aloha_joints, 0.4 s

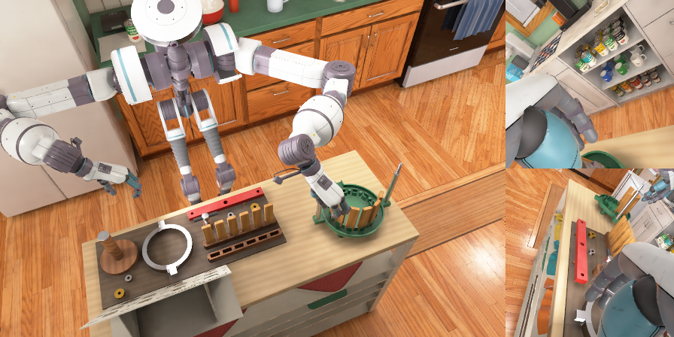R joints 69 92 -32 128 117 -64 -36, 490 -336 203, 0 0 -100, 35 94 0, 60, tips 21 18 153, 30 98 155, 6 98 154. L joints 119 45 -82 96 49 -96 66, 847 290 218, -3 22 -98, -91 -42 -6, 26, tips 21 -35 153, 30 -81 154, 6 -81 154. Torso joints 420. Base. Camera 1389 -124 1252, -60 18 -78, 36 93 -6
[2.075, 0.794, -1.429, 1.681, 0.848, -1.680, 1.155, 0.22, 0.021, -0.035, 0.153, 0.030, -0.081, 0.154, 0.006, -0.081, 0.154, 1.207, 1.611, -0.566, 2.242, 2.045, -1.123, -0.623, 0.50, 0.021, 0.018, 0.153, 0.030, 0.098, 0.155, 0.006, 0.098, 0.154, 0.420, 0.000, 0.000, 0.000]

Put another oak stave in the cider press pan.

[2.086, 0.731, -1.446, 1.869, 0.882, -1.752, 1.134, 0.22, 0.021, -0.035, 0.153, 0.030, -0.082, 0.154, 0.006, -0.081, 0.154, 1.208, 1.613, -0.565, 2.243, 2.047, -1.120, -0.623, 0.50, 0.022, 0.018, 0.153, 0.030, 0.098, 0.155, 0.006, 0.099, 0.154, 0.420, 0.000, 0.000, 0.000]
